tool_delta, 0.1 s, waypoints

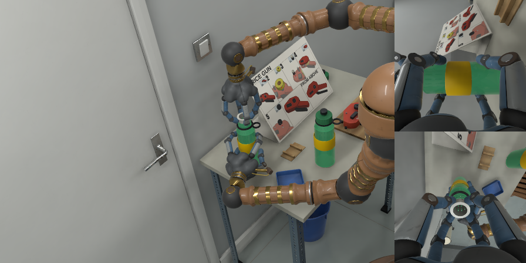R -38 1108 1372, 0 100 0, 21 0 -98, 37, tips 0 -28 179, 27 0 179, 0 29 180, -29 0 179. L -39 1246 1372, 27 0 96, 68 71 -19, 104, tips 0 63 178, 59 1 178, -1 -60 178, -64 -1 178. Base. Camera 1363, -13 64 76, 98 19 0

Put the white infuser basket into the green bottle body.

R500500501500500501503t500498500i502500500m500502500r498500500 L501500500500500500485t500489498i485489497m511516496r516510497 B500501500
